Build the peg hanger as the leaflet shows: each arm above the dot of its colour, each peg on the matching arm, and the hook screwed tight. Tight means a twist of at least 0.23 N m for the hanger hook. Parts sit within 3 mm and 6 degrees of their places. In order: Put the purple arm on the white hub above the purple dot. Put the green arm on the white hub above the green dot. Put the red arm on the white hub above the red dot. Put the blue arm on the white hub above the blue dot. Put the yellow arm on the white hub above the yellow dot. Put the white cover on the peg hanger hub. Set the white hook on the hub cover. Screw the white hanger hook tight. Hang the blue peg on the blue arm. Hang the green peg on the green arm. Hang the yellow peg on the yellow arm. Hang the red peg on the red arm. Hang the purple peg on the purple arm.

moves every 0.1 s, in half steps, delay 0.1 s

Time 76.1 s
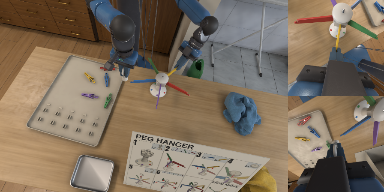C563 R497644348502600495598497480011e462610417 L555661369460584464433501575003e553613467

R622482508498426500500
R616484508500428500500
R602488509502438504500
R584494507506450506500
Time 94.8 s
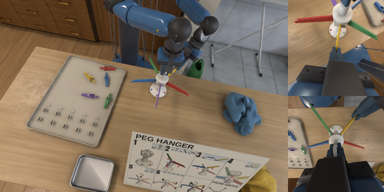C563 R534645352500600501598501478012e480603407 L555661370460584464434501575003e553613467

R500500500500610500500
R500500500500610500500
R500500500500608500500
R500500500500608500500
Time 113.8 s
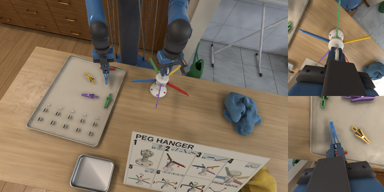C563 R465675372502598483401500489011e445610460 L534646351500600500596500528011e549606428

hold
hold
hold
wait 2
R504496496500508492500 L500498500500508500500
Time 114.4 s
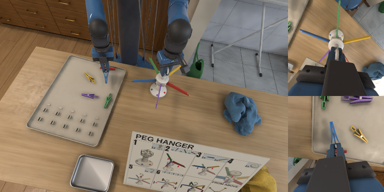C563 R465674372502598483401500489011e445610460 L534646351500600500596500528011e549606428

R510494492501518480500 L500498500500514500500
R518488487507530468500 L500498500500516500500
R522484485511542458500 L500498500500516500500
R525480481516548449500 L500498500500510500500
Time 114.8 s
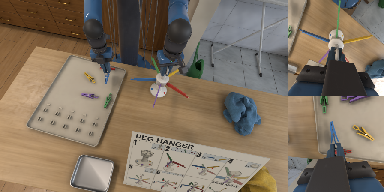C563 R468672369521597484403522511011e448611458 L534646351500600500599500517011e549606428

R527478477520550445500
R527476477526550445500
R527476479530548445500
R527474479536544445500
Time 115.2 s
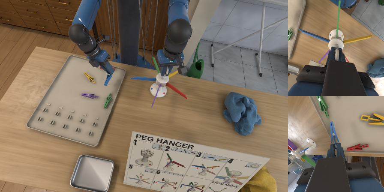C563 R474667364554584488431551552011e452612451 L534646351500600500599500515011e549606428

R527472479540542447500
R525474479542538449500
R525476479546534448500
R523476479550530448500
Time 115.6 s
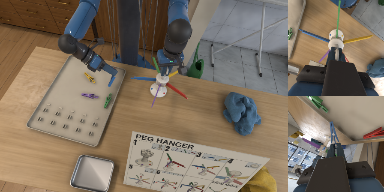C563 R479662360577563491468550580011e452613444 L534646351500600500599500515011e549606428

R521478477552526448500
R521484479556522448500
R523488481554518452500
R534496485541510465500
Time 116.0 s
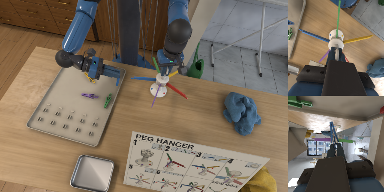C563 R485658355596527495501513599011e448613430 L534646351500600500599500515011e549606428

R544506489527504477500
R544506495514502490500
R538504499
R522502501
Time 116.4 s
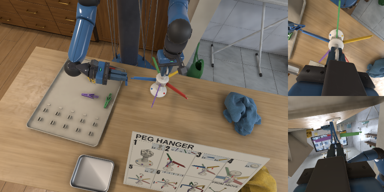C563 R493659353598517496504500600011e448613426 L534646351500600500599500515011e549606428

hold
hold
hold
hold
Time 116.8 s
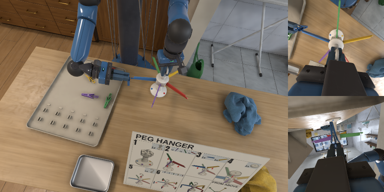C563 R495659353598518496504500600011e448613426 L534646351500600500599500515011e549606428

hold
hold
L500496502
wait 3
R504498502500502500500
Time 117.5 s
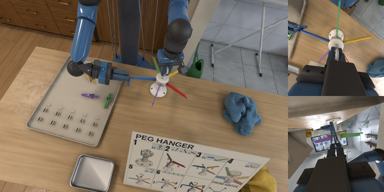C563 R495659353598518496504500600011e448613426 L534646351500600500599500515011e549606428

R508500502498502498500
R512500502
R514500500
R514498500
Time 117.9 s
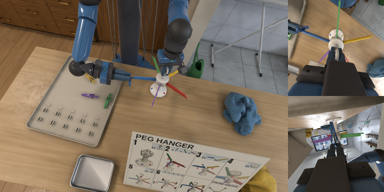C563 R497659353598517495505501600011e449613427 L534646351500600500599500515011e549606428

R512498500
R512500500
R512500500
R508506500
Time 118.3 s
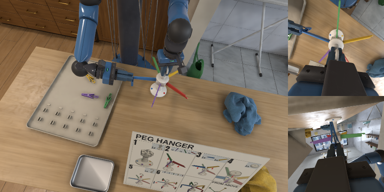C563 R500659353598517495505501600011e449613427 L534646351500600500599500515011e549606428

R504510500
R500508500
hold
hold
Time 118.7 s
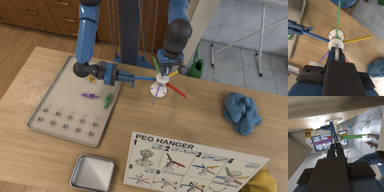C563 R500661353598517495505501600011e449613426 L534646351500600500599500515011e549606428

hold
R500500500500500500515
hold
hold
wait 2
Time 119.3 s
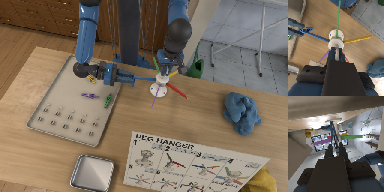C563 R500661353598517495505501600026e449613426 L534646351500600500599500515011e549606428

R500498502
hold
hold
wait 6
R492498500
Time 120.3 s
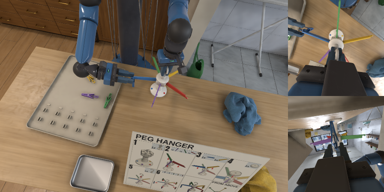C563 R500661353598517495505501600026e449613426 L534646351500600500599500515011e549606428

R476498501
R458500499494500506500 L500498500500496500500
R446502498485498519500 L500498500500490500500
R450508492471494533500 L500498500500480500500
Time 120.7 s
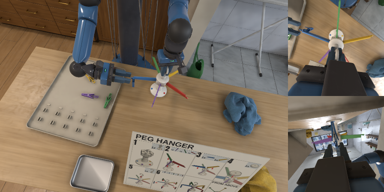C563 R494661353598520494505505600026e448613427 L534646351500600500598500518011e549606428

R465514483460488549500 L500498500500472500500
R477518479454482558500 L500498500500466500500
R479518479454478560500 L502498500500460500500
R475518477456474559503 L502498500500456500500
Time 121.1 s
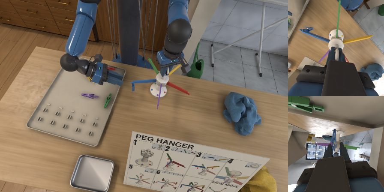C563 R486664349585553493487534593026e449613430 L534646351500600500592500540011e549606427

R473516477458470561500 L500498500500454500500
R473516477462468561500 L500498500500454500500
R471516479468464561496 L500496500500454500500
R471514479472460563500 L500496500500454500500
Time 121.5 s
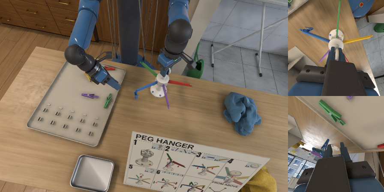C563 R480668344555583488448545573029e450613430 L534646351500600500572500569011e549606427

R471510477476458563500 L500498500500454500500
R471508477482458561506 L500500500500454500500
R471508479488460558500 L502498500500456500500
R475506485494466550500 L502498500500458500500
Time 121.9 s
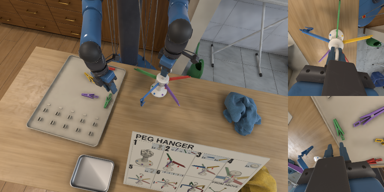C563 R474670339516598485413521544025e452613426 L534646351500600500544500590011e549606427

R482502489497474536500 L500498500500464500500
R488502494499484522500 L500498502500470500500
L500498502500478500500
L500498502500486500500
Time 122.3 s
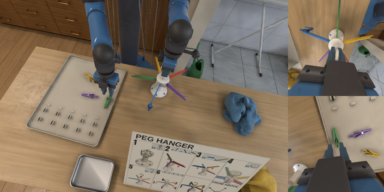C563 R471671336496599483404501528025e453612424 L535646351500600500521500598011e549606427

R500498500
hold
hold
hold
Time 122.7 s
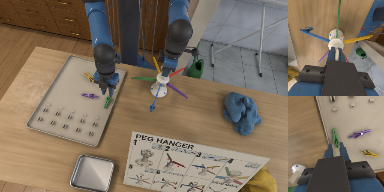C563 R471671336495598483404500528025e454612424 L535646351500600500515500599011e549606427

R504512512
R507526522
R507536524
R505540520
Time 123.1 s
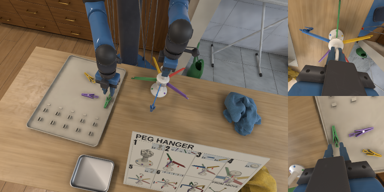C563 R472676340495599483404500528025e453613426 L535646351500600500515500599011e549606427

R502536510
R502530504
R502516500
R500504500
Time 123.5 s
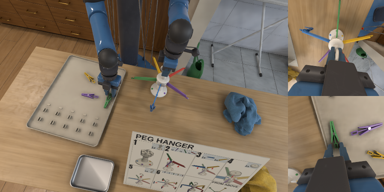C563 R472683341495599483404500528025e453613427 L535646351500600500515500599011e549606427

hold
R500498502500500500476
hold
R500500500
hold
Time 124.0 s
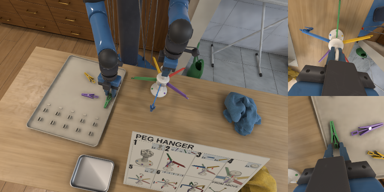C563 R472683341495598483404500528018e453613427 L535646351500600500515500599011e549606427

hold
hold
R500496500
R500484500
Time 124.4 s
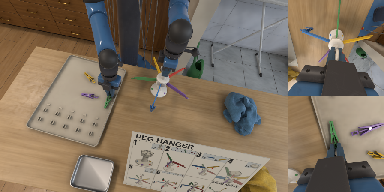C563 R472682341495598483404500528011e453613427 L535646351500600500515500599011e549606427

R500470500
R500464500
R498466502
R498480502
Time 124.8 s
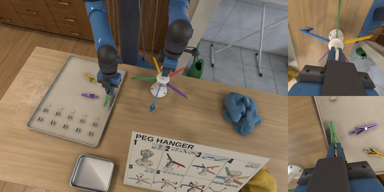C563 R472675341495598483404500528011e453613428 L535646351500600500515500599011e549606427

R500492500
hold
R500500500
hold
hold
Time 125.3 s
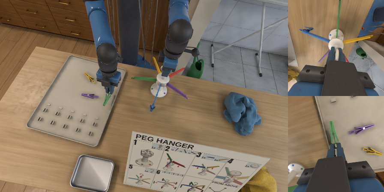C563 R472675341495599483404500528011e453613427 L535646351500600500515500599011e549606427

R504496504500508490500
R508490508501516478500
R512484512505528462500
R517480515508536450500
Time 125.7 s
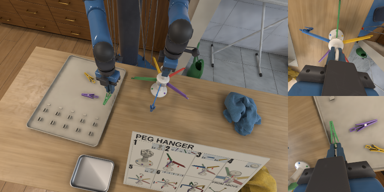C563 R474673342509598485410515540011e452613430 L535646351500600500515500599011e549606427

R521476515514542442500
R523472517520544437500
R523470517524542437500
R523468517528540437500
